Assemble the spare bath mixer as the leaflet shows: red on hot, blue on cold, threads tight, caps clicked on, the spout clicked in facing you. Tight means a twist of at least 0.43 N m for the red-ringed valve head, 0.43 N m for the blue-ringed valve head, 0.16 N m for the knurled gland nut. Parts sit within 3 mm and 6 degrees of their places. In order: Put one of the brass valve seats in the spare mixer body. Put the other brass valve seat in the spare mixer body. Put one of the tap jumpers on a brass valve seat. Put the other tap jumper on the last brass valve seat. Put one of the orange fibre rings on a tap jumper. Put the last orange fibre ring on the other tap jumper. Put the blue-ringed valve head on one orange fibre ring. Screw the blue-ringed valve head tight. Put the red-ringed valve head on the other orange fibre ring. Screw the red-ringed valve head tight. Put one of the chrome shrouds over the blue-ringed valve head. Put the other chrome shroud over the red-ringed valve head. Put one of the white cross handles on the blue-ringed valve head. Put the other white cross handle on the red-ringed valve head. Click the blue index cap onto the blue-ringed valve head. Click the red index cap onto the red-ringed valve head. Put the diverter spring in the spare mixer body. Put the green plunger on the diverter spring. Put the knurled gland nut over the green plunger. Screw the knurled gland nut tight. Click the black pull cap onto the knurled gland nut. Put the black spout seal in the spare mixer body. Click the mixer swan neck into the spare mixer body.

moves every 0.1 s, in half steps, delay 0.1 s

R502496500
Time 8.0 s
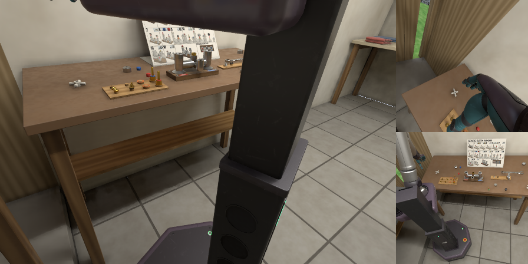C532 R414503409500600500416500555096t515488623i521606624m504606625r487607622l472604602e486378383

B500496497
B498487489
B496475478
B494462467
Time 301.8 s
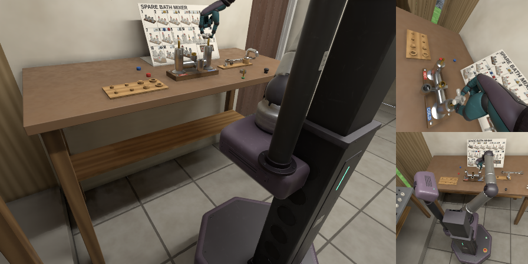C532 R513535509500600500402500518007t516532624i515564625m507544564r490543557l479541552e600488442

R504496501
hold
Rt499507498m500500501r500500501
hold
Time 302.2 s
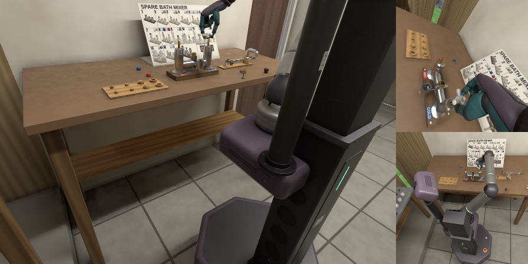C532 R513535509500600500402499518007t516532624i515564625m507544564r490542557l479541552e600488442

hold
R501500498
R501504498
R501508498
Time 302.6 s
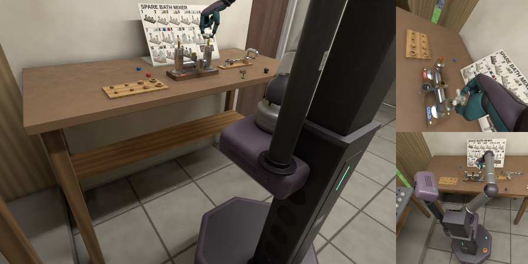C532 R513536509500600500402500518007t515532624i515564625m507544565r490542558l479541553e600488442

R501510498
R501510498
R500512498i501492498
R500512498t502510498i502491498m500500499r499500499
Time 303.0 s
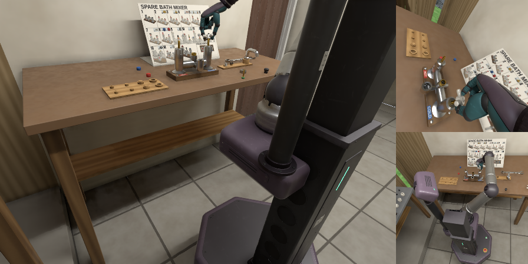C532 R514537509500600501402499518007t514531624i515564625m507544565r490542558l479541553e600488442

R497514497t502512497i501490497r499500498l500501499
R500496498t503513497i502489497m500501498
Rt503514497l500501499
Rt503514496r500501499
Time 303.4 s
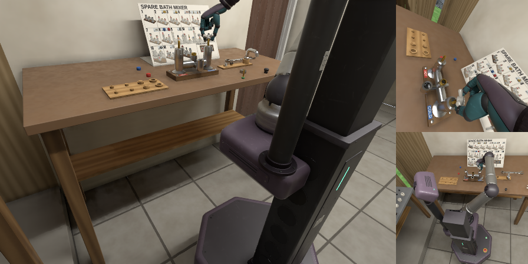C532 R514538509499600501402499518008t514531624i516563625m507545564r490542557l478542552e601488442

hold
hold
hold
R497490497t502515496i501487496
R497486497
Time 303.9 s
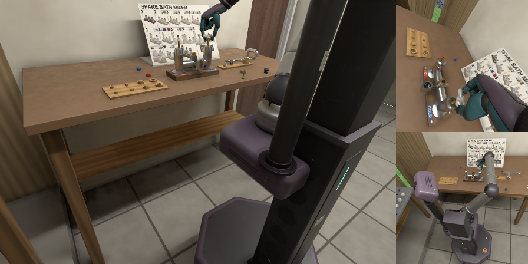C532 R514538509500600500402500518008t515531624i516563625m507545563r490543556l478542551e600488442

R497478497
R497472497t503516495
R499468496t503514496i502489497
R501466496502500500500t501509498i501493498
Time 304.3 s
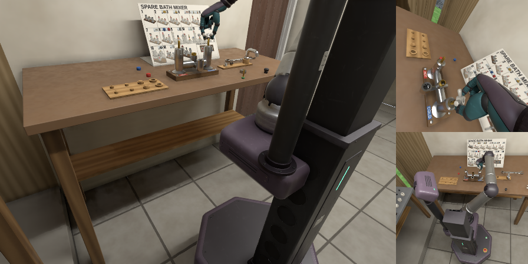C532 R513536509500600500402500518007t515532624i515563625m507545563r490543556l478542551e600488442

R506464492t500507498i501494498
R512462483504500499500m500499501r500499501
R525474467510500498500l501499501
R538494450514500497500m500499502
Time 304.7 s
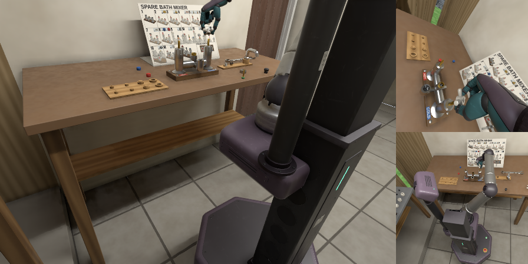C532 R514530509500600501402499518008t516532624i515564625m507545563r490543556l478542551e599486440

R547526438516500496500
R551554435518500496500
R551584435518500496500t501509498i501492498
R549606437516500496500t501508498
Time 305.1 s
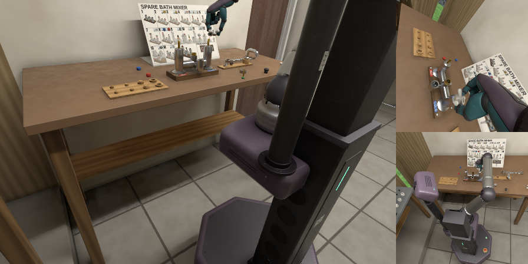C532 R520533501501600509402500518007t515532624i515564625m507544565r490542557l479541552e605482427

R544624442514500497500t500507498i501493498m500501500
R538632452512500497500
R526626463510500498500
R519614475t500508498
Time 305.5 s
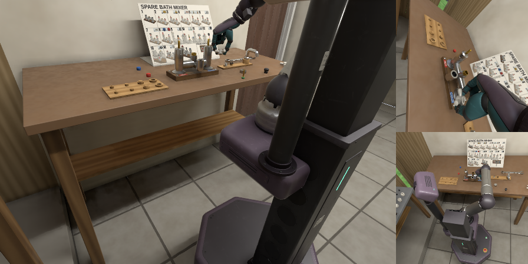C532 R528551492503598518402500518007t515532624i515564625m507545565r490542557l479541552e612483417

R511590485t501509498i501491498
R506566490t501511497i501490497m500500499r500501499l500501499
R501538496t501512497i502488497
Rt501510497i502489497m500500498
